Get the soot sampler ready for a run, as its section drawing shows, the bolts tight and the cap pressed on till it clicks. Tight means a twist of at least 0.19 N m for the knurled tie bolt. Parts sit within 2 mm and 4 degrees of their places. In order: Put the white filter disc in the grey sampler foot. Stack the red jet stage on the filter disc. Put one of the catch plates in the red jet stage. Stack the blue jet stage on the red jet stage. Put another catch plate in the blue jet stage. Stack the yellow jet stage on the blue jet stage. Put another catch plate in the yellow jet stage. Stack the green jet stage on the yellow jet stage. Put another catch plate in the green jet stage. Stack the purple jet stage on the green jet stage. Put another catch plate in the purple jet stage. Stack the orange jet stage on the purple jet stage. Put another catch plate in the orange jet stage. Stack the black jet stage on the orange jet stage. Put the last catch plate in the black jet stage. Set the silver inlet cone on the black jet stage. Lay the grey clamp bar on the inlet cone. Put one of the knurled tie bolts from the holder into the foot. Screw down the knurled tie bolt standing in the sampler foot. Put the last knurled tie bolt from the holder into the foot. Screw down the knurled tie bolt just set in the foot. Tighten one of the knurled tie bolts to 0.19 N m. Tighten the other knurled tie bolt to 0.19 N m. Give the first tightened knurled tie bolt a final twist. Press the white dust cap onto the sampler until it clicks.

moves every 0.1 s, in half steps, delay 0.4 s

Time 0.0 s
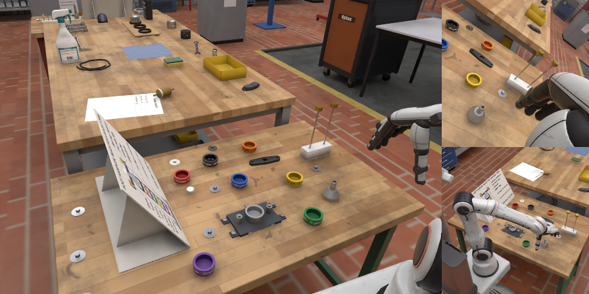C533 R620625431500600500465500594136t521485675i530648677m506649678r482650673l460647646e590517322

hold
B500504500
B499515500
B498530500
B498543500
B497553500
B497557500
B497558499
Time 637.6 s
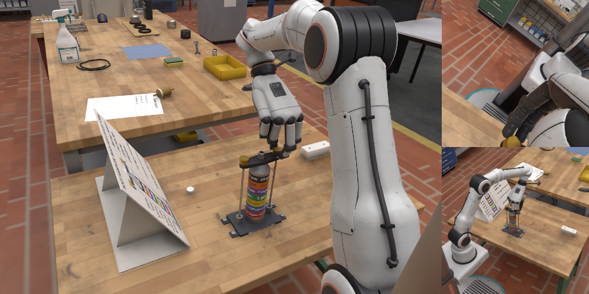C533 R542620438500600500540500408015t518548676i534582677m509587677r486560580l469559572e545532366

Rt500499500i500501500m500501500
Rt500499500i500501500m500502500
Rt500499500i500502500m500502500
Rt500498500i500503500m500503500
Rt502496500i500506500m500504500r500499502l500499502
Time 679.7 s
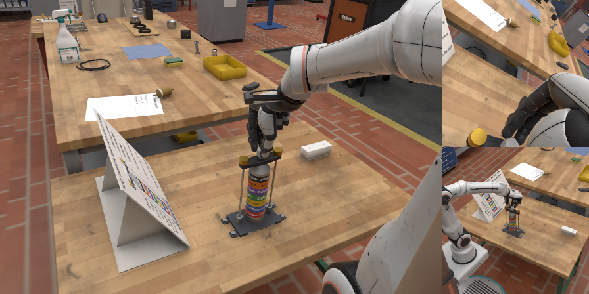C533 R528616429501600500474500597015t521546676i534581678m509584678r486561580l469560572e557517303

R500504500
hold
R502504499
hold
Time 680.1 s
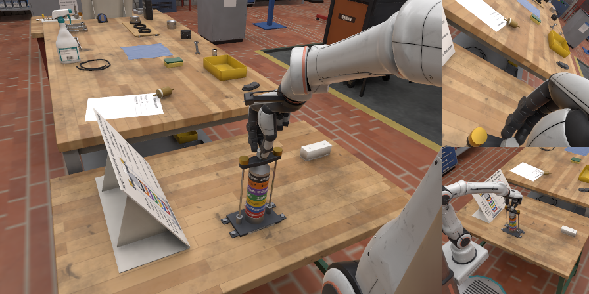C533 R528616429501600500474500597013t521547676i534579678m509584678r486561580l469560572e557517304

R502506499
hold
R502508499
hold
hold
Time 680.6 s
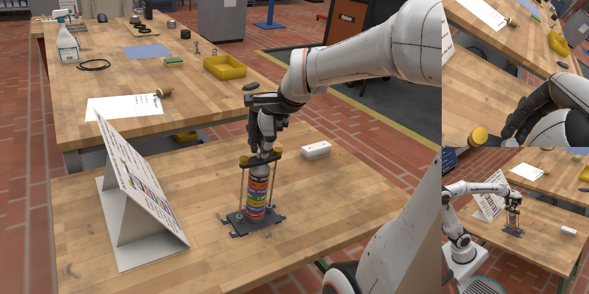C533 R528617429501600501474500597013t521547676i534579678m509584678r486561580l469560572e557517304

R500510500
R500512500
R502512499
hold
R502512499
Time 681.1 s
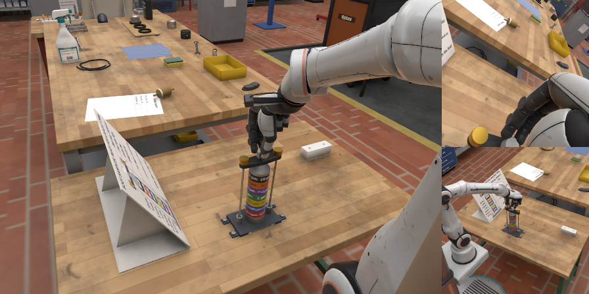C533 R528617429500600501474500597013t521547676i534579678m509584678r486561580l469560572e557517304

R500514500
hold
R502514499
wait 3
R500512500
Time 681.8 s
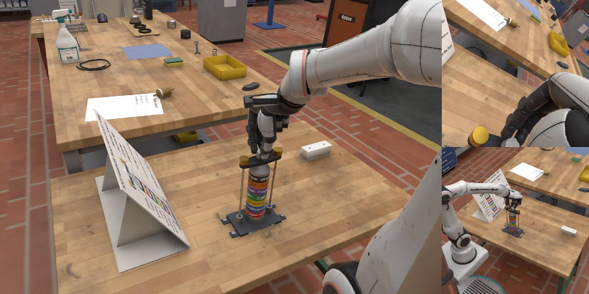C533 R528617429500600501474499597013t521547676i534579677m509583678r486561580l469560572e557516304

R500510500i498491496m499483492
R500508500
R502506499
R502504499
R502502499
R500500500
R500500500
hold
R502498499
hold
R500498500
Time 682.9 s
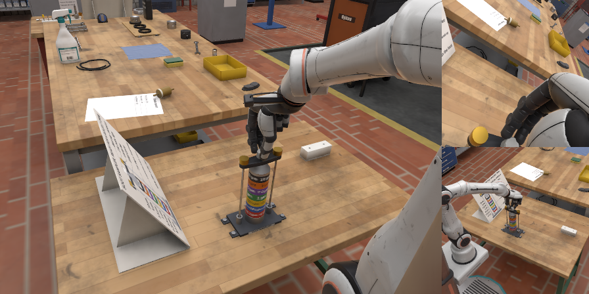C533 R528617429501600500474500597013t521547676i535579677m510583678r486561580l469560572e557517304

R500496500
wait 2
Rt501514496i499496499m499491496
Rt500501500i500501500m500499500
Rt500499500m500501500
Rt500499500i500501500m500501500
Rt500499499i500502499m500502499
Rt500498500i500503500m500502500
Rt500492499i500512500m500510499r500497504l501497503
Rt500491500i499512501m500510500r500496505l500498504
Rt500495500m499507500r500498509l501497508
Rt500500501r500499506l500499505
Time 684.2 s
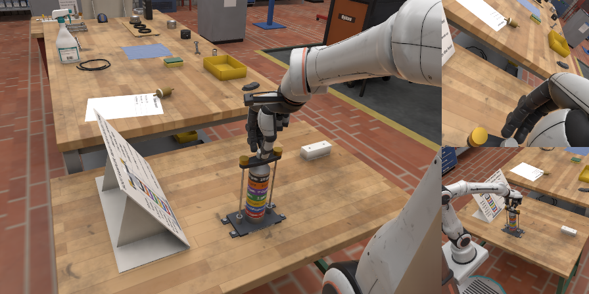C533 R528617429501600500474500597018t521544676i535582677m510586678r486561580l469560572e557517304

Rt500502500i500502500
Rr500500503l500500502
Rr500500503l501500502
Rr500500503l501500502
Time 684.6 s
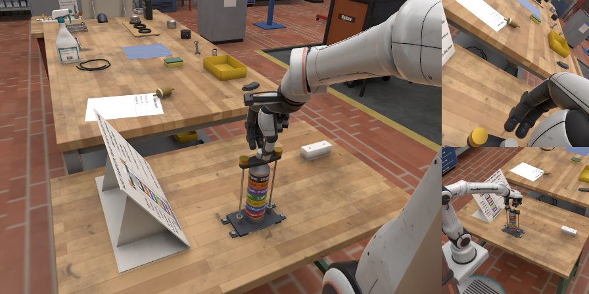C533 R528617429501600500474500597037t521536676i534594678m509596678r486558587l469556579e557517304

Rr500500503l501500503
hold
hold
R500500500
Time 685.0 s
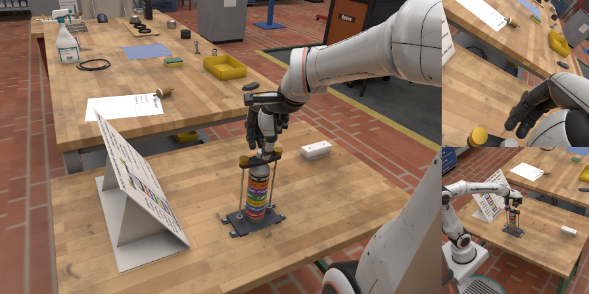C533 R528617429501600500474500597036t521538676i534595678m509596678r486557592l470556582e557517304

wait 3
R502492499t500493500i500506500m500506499
R502486499t500488500i500512500m500511499
R500478500m500511500
R500476500
R502464499
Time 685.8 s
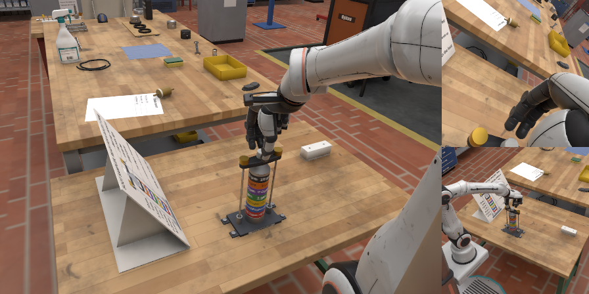C533 R528617429501600500474500597036t521538676i534595678m509596678r486557594l470556584e557517304

R502450499
R500440500
R500436500
R500432500
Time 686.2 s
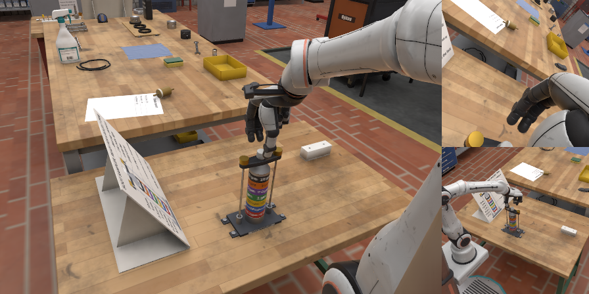C533 R528612429501600500474500597059t521527676i534607678m509607678r486557594l470556584e558517302

R502432499
R500434500
R500440500
R500456500
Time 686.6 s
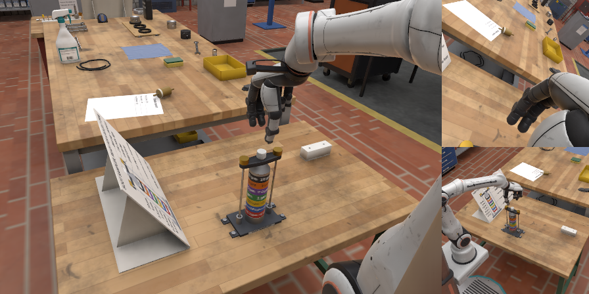C533 R528599429500600501474499597060t521526676i534607678m509607678r486557594l470556584e558517299

R502474499
R500488500
hold
hold
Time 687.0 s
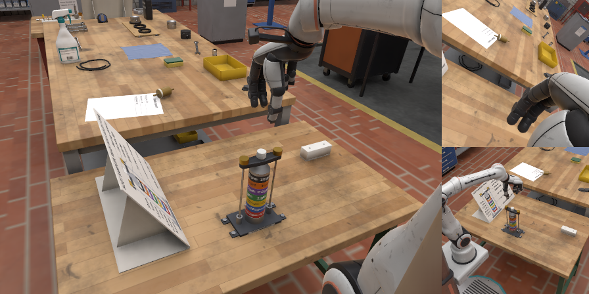C533 R528585429501600501474499597060t521526676i534607678m509607678r486557594l470556584e558518297

hold
hold
hold
hold
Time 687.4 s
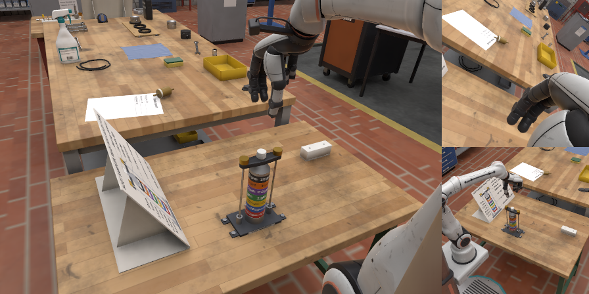C533 R528583429501600500474500597060t521526676i534607678m509607678r486557594l470556584e558518297

hold
hold
hold
hold
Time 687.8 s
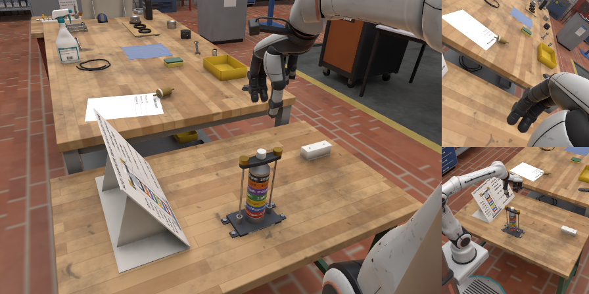C533 R528583429501600500474500597060t521526676i534607678m509607678r486557594l470556584e558518297

hold
hold
hold
hold
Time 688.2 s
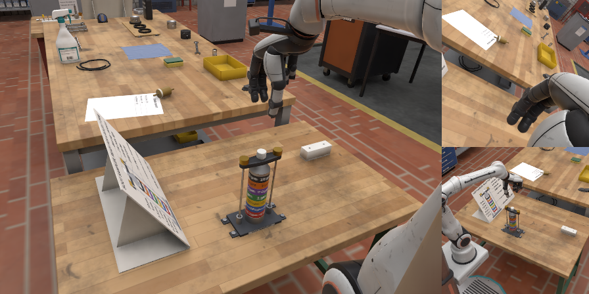C533 R528583429501600500474500597060t521526676i534607678m509607678r486557594l470556584e558518297

done
